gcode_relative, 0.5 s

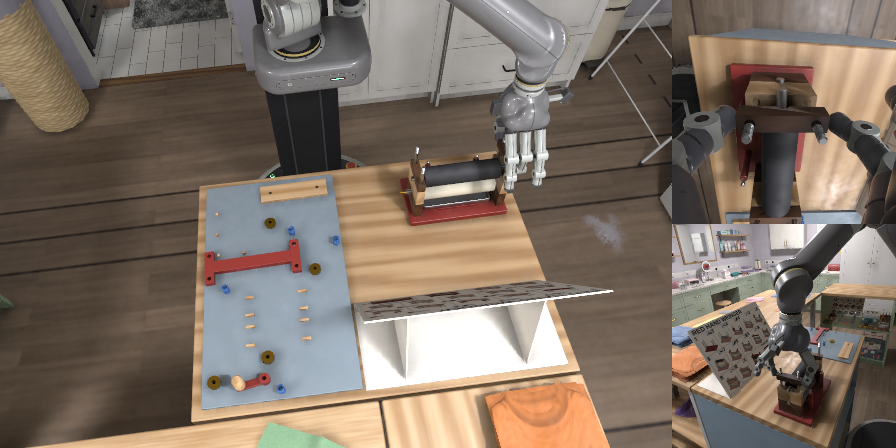R 454 441 173, 6 1 -100, 100 0 6, 82, tips 0 -55 176, 30 96 175, 0 51 178, -30 96 176. Base. Camera 1158 -5 1055, -54 4 -84, 13 99 -4

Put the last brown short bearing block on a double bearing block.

G91 G1 X0.6 Y0.1 Z41.8 A0.0 B0.0 C0.0 S91.0
M100 (thumb) 0.0 -0.2 -0.3
M100 (index) 0.0 15.6 -10.3
M100 (middle) 0.0 9.8 0.2
M100 (ring) 0.0 15.1 -9.6
